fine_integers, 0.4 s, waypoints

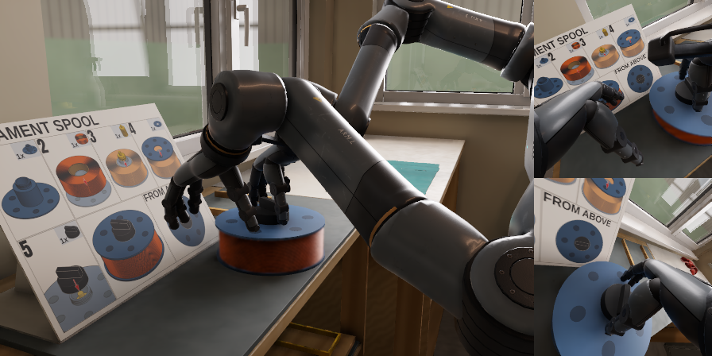R 548 60 94, 0 0 -100, 74 -68 0, 83, tips 17 -3 124, 28 96 125, 6 97 125, -13 40 66. L 556 241 132, -5 -30 -95, -99 17 0, 96, tips 17 13 122, 29 -106 123, 6 -107 125, -18 -107 121. Camera 212 872 361, 38 -90 -23, -92 -39 -1
54791,6037,9394,28735,12650,-32,8324,1659,-312,12370,2812,9644,12483,560,9680,12485,-1313,4042,6618,55555,24121,13179,18578,-22097,2931,9600,1654,1272,12164,2909,-10628,12338,560,-10696,12475,-1799,-10704,12140

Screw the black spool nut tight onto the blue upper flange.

54888,6164,9432,24851,19264,-51,8372,1635,-388,12356,2783,9580,12470,560,9721,12463,-1328,4040,6629,55565,24090,13187,18584,-22100,2923,9600,1662,1249,12156,2876,-10581,12326,560,-10649,12421,-1798,-10620,12116
